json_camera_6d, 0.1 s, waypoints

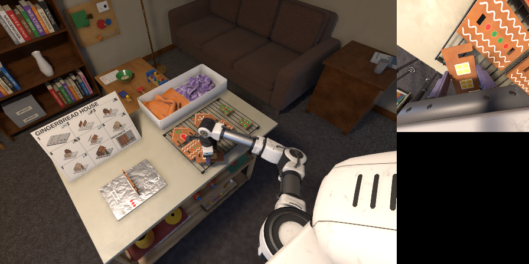R 45 122 1127, 4 63 77, -7 -77 63, 59. Base. Camera 1816, -4 -63 -77
{"arm": {"position": [0.045, 0.122, 1.127], "rotation": [-0.997, 0.077, -0.010, -0.066, -0.771, 0.634], "gripper": 0.059}, "base": [0.000, 0.000, 0.000]}

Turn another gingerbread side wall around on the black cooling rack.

{"arm": {"position": [0.049, 0.121, 1.125], "rotation": [-0.935, -0.249, 0.254, 0.353, -0.733, 0.581], "gripper": 0.057}, "base": [0.000, 0.000, 0.000]}
